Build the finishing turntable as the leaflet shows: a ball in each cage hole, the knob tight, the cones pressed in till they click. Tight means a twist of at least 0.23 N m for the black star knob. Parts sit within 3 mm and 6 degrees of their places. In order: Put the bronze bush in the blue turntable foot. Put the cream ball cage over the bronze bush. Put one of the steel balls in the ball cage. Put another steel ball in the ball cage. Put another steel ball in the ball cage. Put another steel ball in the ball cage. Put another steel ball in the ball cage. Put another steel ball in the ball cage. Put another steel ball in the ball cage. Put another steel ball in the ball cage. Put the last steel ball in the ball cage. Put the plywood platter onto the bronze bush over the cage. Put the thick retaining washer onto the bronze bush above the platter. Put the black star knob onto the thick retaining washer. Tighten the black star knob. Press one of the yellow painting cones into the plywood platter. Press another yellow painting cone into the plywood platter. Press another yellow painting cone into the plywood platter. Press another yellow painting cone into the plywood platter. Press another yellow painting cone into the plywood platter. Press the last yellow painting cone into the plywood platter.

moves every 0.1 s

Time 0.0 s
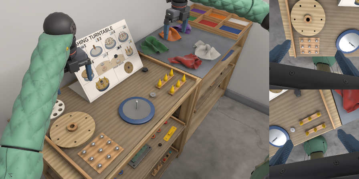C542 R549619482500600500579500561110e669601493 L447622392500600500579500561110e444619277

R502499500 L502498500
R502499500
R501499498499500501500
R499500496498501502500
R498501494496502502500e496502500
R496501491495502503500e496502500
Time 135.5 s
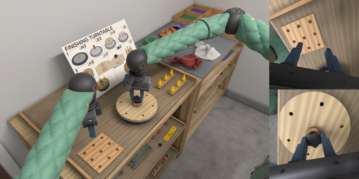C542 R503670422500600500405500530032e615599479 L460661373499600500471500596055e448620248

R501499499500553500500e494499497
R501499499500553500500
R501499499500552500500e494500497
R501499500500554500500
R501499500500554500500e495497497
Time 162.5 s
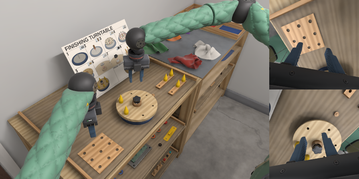C542 R504657442500600500599500514038e624586481 L460661373500600500471500596055e448619248

R539506533e536510515
R539506533e535508513
R539506533
R540507534
R540508534e536510509
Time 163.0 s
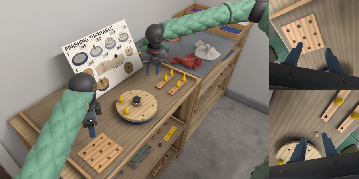C542 R525661461500600500599500514038e648590489 L460661373500600500471500596055e448619248

R539509533e534508507
R538510533e533509506
R533515527
R526520521
R514517512
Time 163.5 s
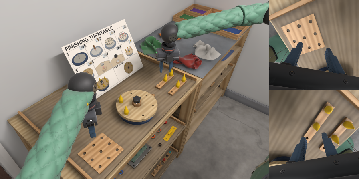C542 R543669476500600500599500514038e667594492 L460661373500600500471500596055e448619248

R505510504
hold
R501500499
hold
hold
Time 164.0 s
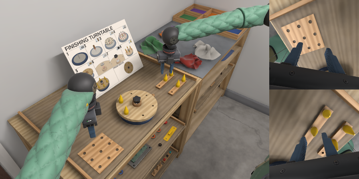C542 R543672477500600500599500514038e668596492 L460661373500600500471500596055e448619248

R502509500
R502519500
R501523500e492513501
R501521500e490510500
R501516500
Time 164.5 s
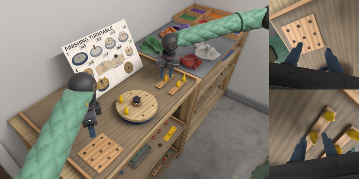C542 R544682477500600500599500514038e667600493 L460661373500600500471500596055e448619248

R501510500
R501503499
hold
hold
R501498500500501500462
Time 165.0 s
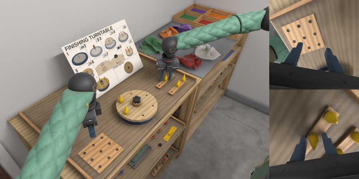C542 R544685477500600500599500514038e667601493 L460661373500600500471500596055e448620248

hold
hold
hold
R502497500
R502491500
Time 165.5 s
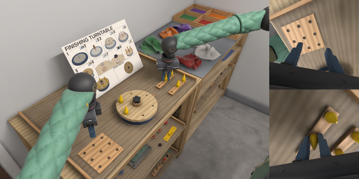C542 R544685477500600500599500513021e667601493 L460661373500600500471500596055e448620248

R500483498
R495477486
R489475472
R484479462e473491497
R481484457e468493496
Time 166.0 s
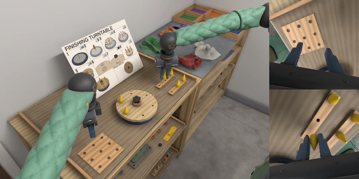C542 R539674467500600500599500513021e661596492 L460661373500600500471500596055e448620248

R480488456e466495495
R481490455e465496494
R481490454e464496493
R481490455e461497491
R481490454e461498490
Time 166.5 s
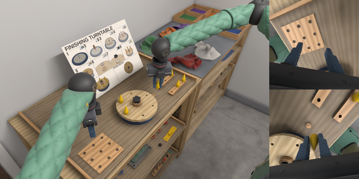C542 R527669443500600500599500513021e644592488 L460661373500600500471500596055e448619248

R480489454e459499488
R480489454e460498487
R481490455e459497485
R481491454e459498484
R481494456e460501483
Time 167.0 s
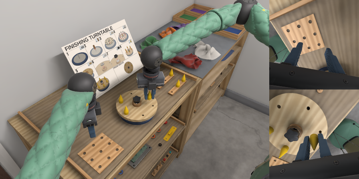C542 R516664418500600500599499513021e623588481 L460661373500600500471500596055e448619248

R483501460e463506484
R487508468e469508486
R493510481e479510491
R499508495
R502503500
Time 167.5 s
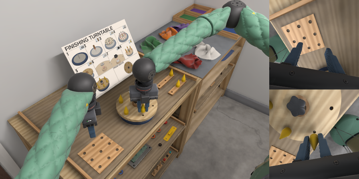C542 R509668404501600500599499513021e611590476 L460661373500600500471500596055e448619249

hold
hold
hold
hold
hold
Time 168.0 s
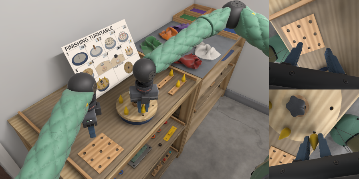C542 R510668404500600500599500513021e611590476 L460661373500600500471500596055e448619248

R502506501
R502513501
R502512500
R502507499
R502507499
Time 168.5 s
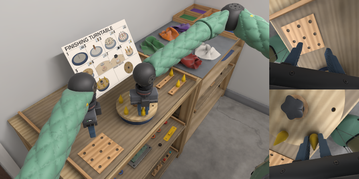C542 R510673404500600500599500513021e611593476 L460661373500600500471500596055e448619249

R501508500
R501505500
hold
hold
R502500500
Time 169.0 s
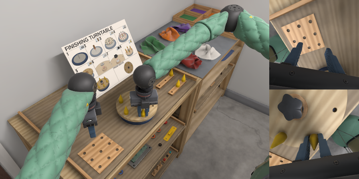C542 R510675404500600500599500513021e611594476 L460661373500600500471500596055e448619249

R502499500500500500515
R501499500500500500512
hold
hold
R502496499
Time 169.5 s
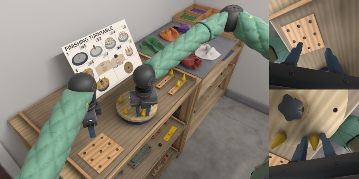C542 R510676404500600500599500513033e611595476 L460661373500600500471500596055e448619249

R502489500
R502481500e498494498
R501473500e500487498
R502467501
R508464507
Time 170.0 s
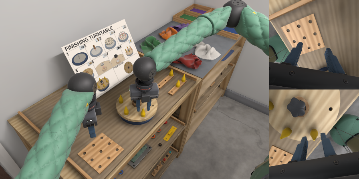C542 R510665404500600500599500513033e612588476 L460661373500600500471500596055e448620249

R515464515500500500505
R523476527
R530488536e537498516
R534500540e540504517
R533505538e537510515
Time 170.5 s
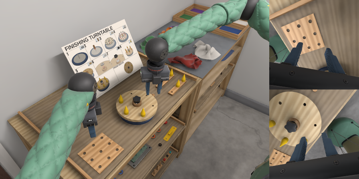C542 R521655418500600500599500513038e631584483 L460661373500600500471500596055e448619249

R532507538e538511514
R533507538e541510513
R533507538e540510511
R533508538e541511510
R533507539e540511508
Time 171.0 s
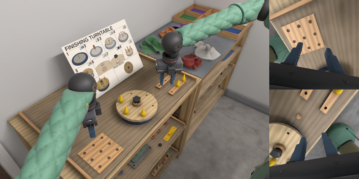C542 R540660441500600500599500513038e656588490 L460661373500600500471500596055e448620248

R533507539e539510506
R533509538e537509504
R531511536
R527516533
R522520525
